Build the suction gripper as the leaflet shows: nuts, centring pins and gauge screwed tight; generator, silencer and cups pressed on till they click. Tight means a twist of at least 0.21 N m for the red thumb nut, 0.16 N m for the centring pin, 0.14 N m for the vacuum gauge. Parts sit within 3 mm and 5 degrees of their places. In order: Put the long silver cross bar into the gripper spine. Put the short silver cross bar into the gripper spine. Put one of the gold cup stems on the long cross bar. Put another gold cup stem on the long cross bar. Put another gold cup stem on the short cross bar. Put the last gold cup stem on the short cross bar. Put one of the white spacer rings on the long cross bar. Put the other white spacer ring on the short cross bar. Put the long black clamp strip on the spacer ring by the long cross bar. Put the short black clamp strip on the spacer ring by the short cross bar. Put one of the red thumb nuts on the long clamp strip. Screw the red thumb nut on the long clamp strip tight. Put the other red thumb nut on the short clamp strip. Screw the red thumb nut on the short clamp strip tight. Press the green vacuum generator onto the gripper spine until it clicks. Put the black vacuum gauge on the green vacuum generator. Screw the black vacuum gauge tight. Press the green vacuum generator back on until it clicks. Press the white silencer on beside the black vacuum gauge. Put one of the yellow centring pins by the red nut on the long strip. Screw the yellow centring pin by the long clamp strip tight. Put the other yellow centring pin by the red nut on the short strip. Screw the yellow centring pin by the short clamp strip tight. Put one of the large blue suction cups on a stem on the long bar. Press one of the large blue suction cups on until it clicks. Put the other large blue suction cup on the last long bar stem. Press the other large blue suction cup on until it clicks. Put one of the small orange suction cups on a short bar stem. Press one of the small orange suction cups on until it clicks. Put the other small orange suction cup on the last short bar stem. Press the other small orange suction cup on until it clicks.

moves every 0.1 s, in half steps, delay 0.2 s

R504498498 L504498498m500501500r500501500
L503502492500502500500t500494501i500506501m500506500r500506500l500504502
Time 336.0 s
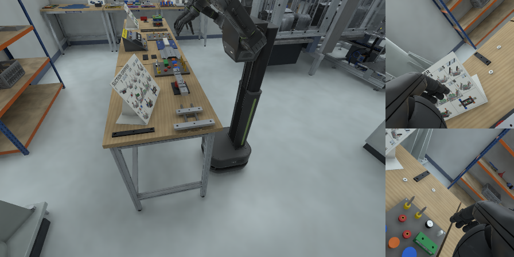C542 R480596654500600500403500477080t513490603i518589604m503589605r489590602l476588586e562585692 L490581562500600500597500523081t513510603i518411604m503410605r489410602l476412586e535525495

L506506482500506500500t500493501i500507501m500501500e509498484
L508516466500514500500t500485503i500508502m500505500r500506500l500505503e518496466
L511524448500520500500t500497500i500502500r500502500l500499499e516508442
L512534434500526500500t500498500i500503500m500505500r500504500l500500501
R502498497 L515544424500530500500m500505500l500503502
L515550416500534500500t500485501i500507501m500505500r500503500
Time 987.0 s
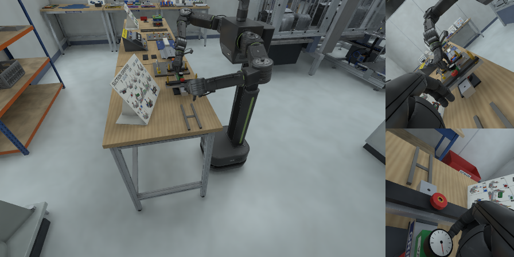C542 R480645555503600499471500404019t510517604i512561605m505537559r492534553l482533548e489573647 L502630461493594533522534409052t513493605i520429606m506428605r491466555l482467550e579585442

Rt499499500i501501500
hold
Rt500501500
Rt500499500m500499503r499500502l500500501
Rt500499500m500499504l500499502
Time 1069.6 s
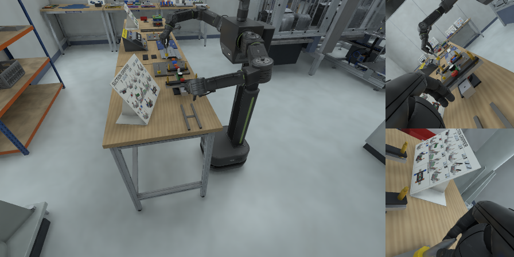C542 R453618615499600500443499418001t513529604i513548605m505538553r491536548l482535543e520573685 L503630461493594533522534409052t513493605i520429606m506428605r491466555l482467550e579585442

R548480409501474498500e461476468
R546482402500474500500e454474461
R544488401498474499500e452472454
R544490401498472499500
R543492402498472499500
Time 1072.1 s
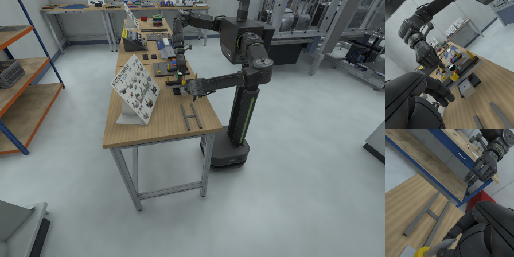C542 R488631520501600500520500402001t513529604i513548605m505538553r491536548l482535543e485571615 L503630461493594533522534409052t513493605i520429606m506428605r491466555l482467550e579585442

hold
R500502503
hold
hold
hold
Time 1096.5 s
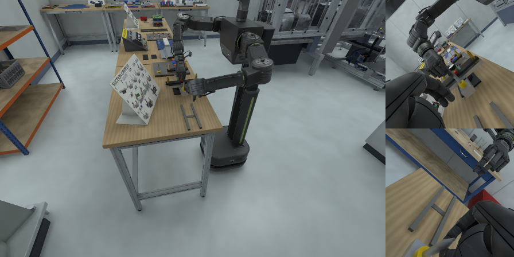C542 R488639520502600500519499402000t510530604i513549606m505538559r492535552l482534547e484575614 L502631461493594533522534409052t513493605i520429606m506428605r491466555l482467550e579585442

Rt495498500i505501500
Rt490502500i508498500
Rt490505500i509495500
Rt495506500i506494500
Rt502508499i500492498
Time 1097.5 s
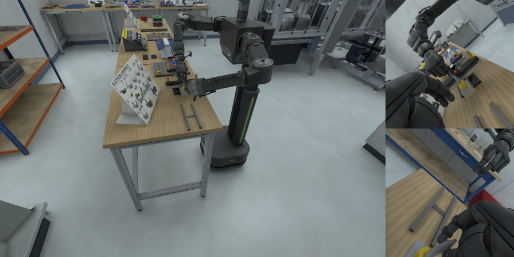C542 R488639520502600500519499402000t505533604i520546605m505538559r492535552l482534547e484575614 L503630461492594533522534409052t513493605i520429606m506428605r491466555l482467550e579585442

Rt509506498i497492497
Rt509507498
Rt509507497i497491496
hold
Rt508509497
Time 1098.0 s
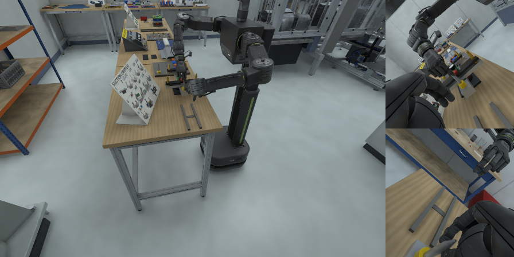C542 R488639520502600500519499402000t507531604i517547606m505538559r492535552l482534547e484575614 L503630461492594533522534409052t513493605i520429606m506428605r491466555l482467550e579585442

hold
Rt504497500i498502500
Rt504494500i498505500
Rt503494500
Rt498497500i503502499
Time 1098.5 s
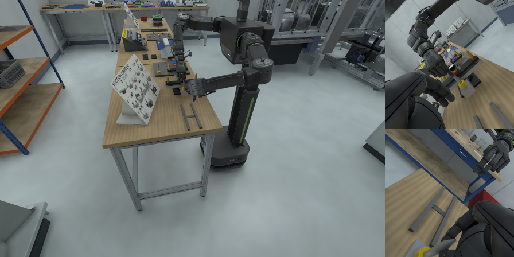C542 R488639520502600500519499402002t510529604i514549606m505538559r492535552l482534547e484575614 L503630461493594533522534409052t513493605i520429606m506428605r491466555l482467550e579585442

Rt492501500i507499500
Rt490504500i510496500
Rt492506500i507495500
Rt499507500i502493499
Rt505509499i497491498
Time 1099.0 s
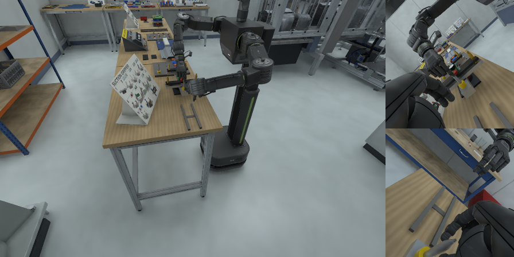C542 R488639520502600500519499402004t505527604i521550606m505538559r492535552l482534547e484575614 L503630461493594533522534409052t513493605i520429606m506428605r491466555l482467550e579585442

Rt509510498i495489497
Rt509506500i496492498
Rt508505499
R502500504i497493497
Ri497493497
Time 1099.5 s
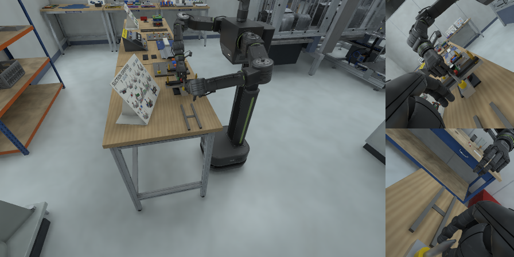C542 R488639520502600500519499402000t506533604i521546606m505538559r492535552l482534547e484575614 L503630461493594533522534409052t513493605i520429606m506428605r491466555l482467550e579585442

Rt506505498
Ri497493497
hold
Rt506506498
Ri498492497
Rt500497500i499501499
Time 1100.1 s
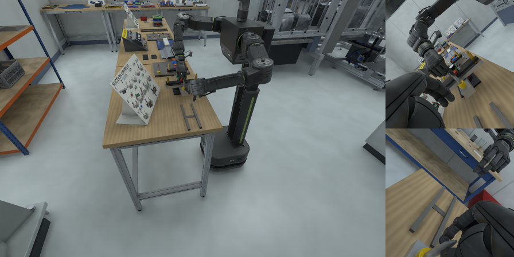C542 R489639520502600500519499402000t509533604i518547606m505538559r492535552l482534547e484575614 L503630461492594533522534409052t513493605i520429606m506428605r491466555l482467550e579585442

Rt499494500i500504499
Rt499493500i502504499
Rt498496500i503502500
Rt496499500i505500500
Rt494503500i505497500
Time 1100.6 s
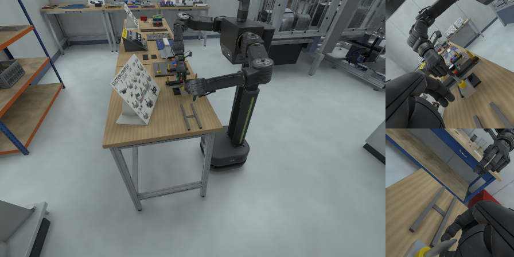C542 R488639520502600500519499402005t508527604i518551605m505538559r492535552l482534547e484575614 L502630461493594533522534409052t513493605i520429606m506428605r491466555l482467550e579585442

Ri504496500
Rt499505500i501495500
Rt504507500i497493499
Rt508510499i495490497
Rt509507500i495492498
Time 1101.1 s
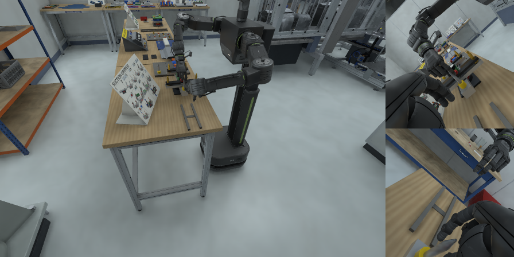C542 R488639520502600500519499402000t503530604i523547605m505538559r492535552l482534547e484575614 L503630461492594533522534409052t513493605i520429606m506428605r491466555l482467550e579585442

hold
Rt508505499i497493498
Ri498493497
hold
hold
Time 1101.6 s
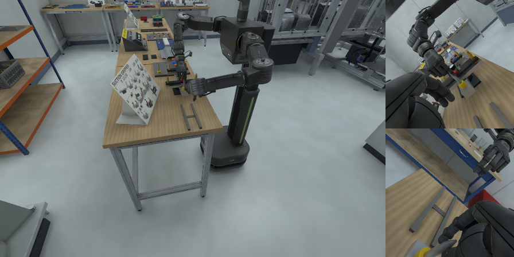C542 R488639520502600500519499402000t506533605i519547606m505538559r492535552l482534547e484575614 L503630461492594533522534409052t513493605i520429606m506428605r491466555l482467550e579585442

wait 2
Ri498492497
Rt505508498i498490496
Rt503504499i499494498
Rt499498500i502500499
Rt497495500i503503499
Rt499495500
Rt502495500i498504500
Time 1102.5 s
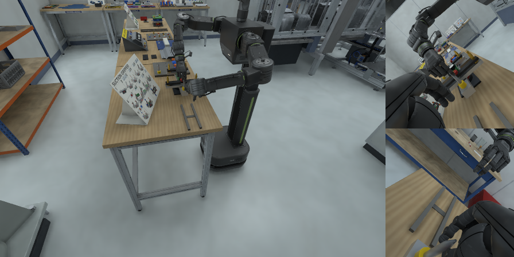C542 R488639520502600500519499402000t505531604i520548606m505538559r492535552l482534547e484575614 L503630461493594533522534409052t513493605i520429606m506428605r491466555l482467550e579585442

Rt506496500i495504500
Rt508496500i493503500
Rt499500500i501500500
Rt502500500i498501500m500499502r500500501l500500501
Rt502500500i498501500m500499503r500498503
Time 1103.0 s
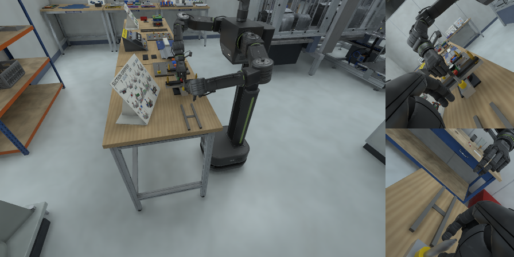C542 R488639520502600500519499402008t511525604i516553605m505538559r492535552l482534547e484575614 L503630461493594533522534409052t513493605i520429606m506428605r491466555l482467550e579585442

Rt504501500i495502500m500499503r500499503l501499503
Rt502505500i497497500
Ri499496500r500500501
Ri500495500
Rt500499500i500495500
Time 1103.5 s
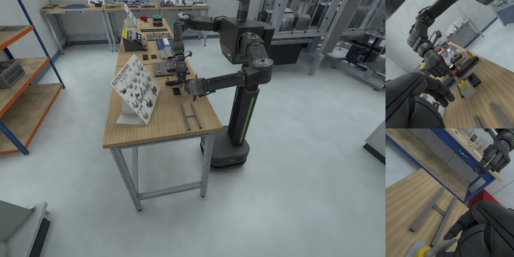C542 R488639520502600500519499402003t512528605i513552605m505537562r492534555l483533550e484575614 L503630461493594533522534409052t513493605i520429606m506428605r491466555l482467550e579585442

Rt500501500i500499500
Rt501506498i501495498m500500499r500500499l500500499
Rt501508498i501495498m500500497r500500497l500500498
Rt501507498i501496498
Rm500500497l500500498
Ri501495499m500500497r500500498l500500498
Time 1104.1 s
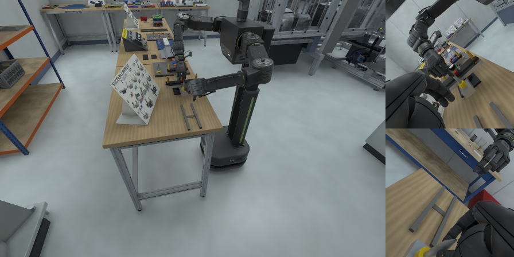C542 R488639520502600500519499402001t512529604i513549605m505537560r492534554l482533549e484575614 L503630461493594533522534409052t513493605i520429606m506428605r491466555l482467550e579585442

hold
Rr500501498l500500498
Rt501507498m500500499l500501499
Rl500501499
Ri500494498m500500499r500501499l500501499
hold
Ri501494498m500500499r500500499
Rt501508498l500500499
Ri501494498m500500499r500500499
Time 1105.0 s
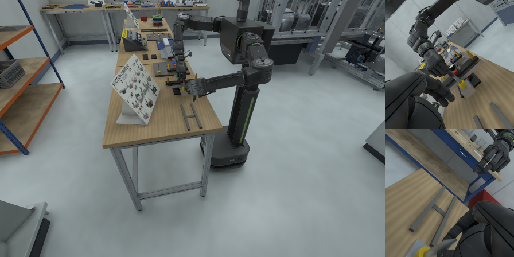C542 R488639520502600500519499402001t512529605i513549605m506537555r492535549l482534544e484575614 L503630461493594533522534409052t513493605i520429606m506428605r491466555l482467550e579585442

hold
Ri501493498m500500499
Rt502509498r500501499
Rt502509497m500500499
Rl500500499
Ri501492497
Rm500500499r499500499l500501499
hold
Rt502510497m500501499
hold
R503498502
Rm500500499
Rt502511497i502491497
hold
Rr500501499
hold
Rt501509497m500500501r500500501
Rt500499500i500501500r500499502l500500501
Rt499495500i500505500m500500502l500499502
Rt497496500i503504500m500500502r500499502
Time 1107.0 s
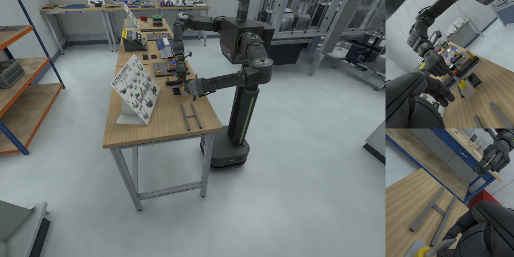C542 R488639520502600500519499402002t512529605i514549605m506538553r491536548l481535543e484574614 L503630461493594533522534409052t513493605i520429606m506428605r491466555l482467550e579585442

Rt493500500i507501500m500500502
Rt491504500i509497500m500500502r500500502l501500501
Rt492505500i508495500l501500501
Rt498507500i503494500m500500502
Rt504509499i497491498r500500501l500500501
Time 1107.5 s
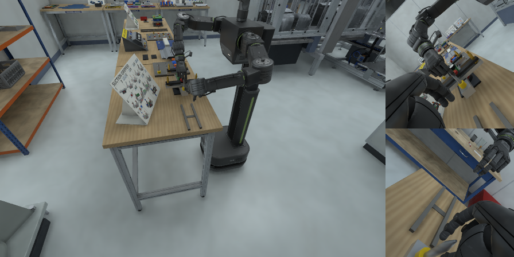C542 R488639520502600500519499402003t503528605i523550605m506538556r491535551l482534546e484575614 L503630461493594533522534409052t513493605i520429606m506428605r491466555l482467550e579585442

Rt510511498i494488496
Rt511507499i495492497l500500501
hold
Ri496493497r500500501
Rt509507498
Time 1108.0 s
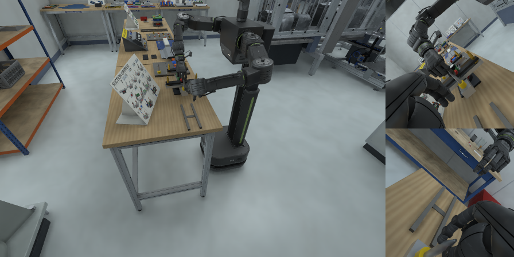C542 R488639520502600500519499402000t506533605i521545605m506538557r491535552l482534547e484575614 L503630461493594533522534409052t513493605i520429606m506428605r491466555l482467550e579585442

Rt510508497i496492496m500500501
hold
Rt510510496i497491496
hold
Rt508511496
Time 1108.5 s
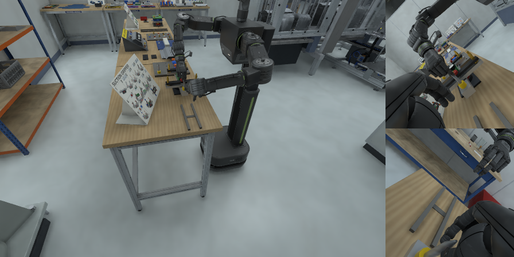C542 R489639520502600500519499402000t508531605i516547605m506538558r491535553l482534547e484575614 L503630461492594533522534409052t513493605i520429606m506428605r491466555l482467550e579585442

Rt505499500i498501500
Rt505497500i499504500
R503498502t504495500i499506500
Rt501496500i501504500
Rt494498500i505502500
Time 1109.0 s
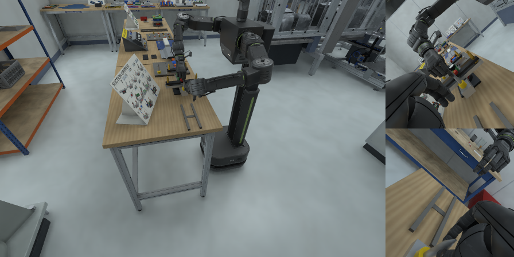C542 R488639520502600500519499402004t514527605i513551605m506538558r491535553l482534547e484575614 L503630461493594533522534409052t513493605i520429606m506428605r491466555l482467550e579585442

Rt490502500i509498500
Rt489506500i510495500
Rt494507500i506494500
Rt501509499i500492499
Rt508511498i495489497
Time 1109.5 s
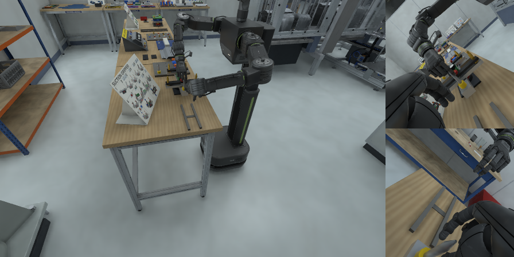C542 R488639520502600500519499402002t503529605i524549605m506538558r491535553l482534547e484575614 L503630461493594533522534409052t513493605i520429606m506428605r491466555l482467550e579585442

Rt510511498i494488496
Rt510506499i496493497
hold
Rt510506498i497493497l500500501
Rt510507498i496492497
Rt510508497i496492496
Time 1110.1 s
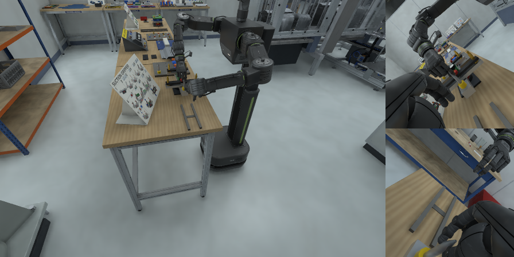C542 R488639520502600500519499402000t505533605i520545605m506538558r491535553l482534547e484575614 L503630461493594533522534409052t513493605i520429606m506428605r491466555l482467550e579585442

hold
Rt510510496i498491496
hold
R502498504t510511496
Rt507497500i499503500
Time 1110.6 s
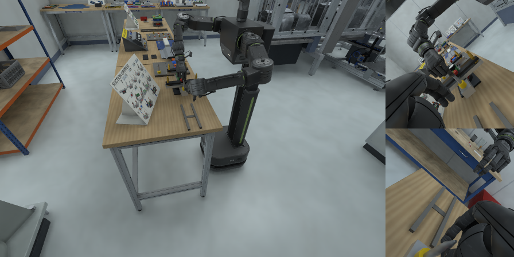C542 R488639520502600500519499402000t507531604i515547605m506538558r491535553l482534548e484575614 L503631461493594533522534409052t513493605i520429606m506428605r491466555l482467550e579585442

Rt506495500i499506500
Rt505495500
Rt498498500i503504500
Rt492501500i508500500
Rt489504500i511496500
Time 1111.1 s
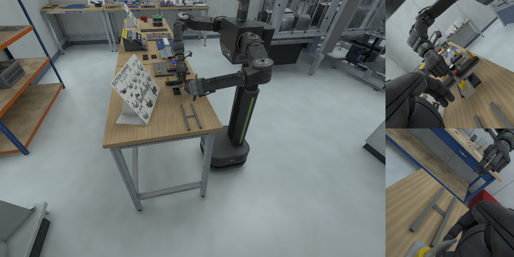C542 R489639520502600500519499402006t514526604i513552605m506538558r491535553l482534548e484575614 L503630461492594533522534409052t513493605i520429606m506428605r491466555l482467550e579585442

Rt492506500i508494500
Rt498507500i502493499
Rt505510499i496490498
Rt509511499i494489497
Rt510506499i495493498
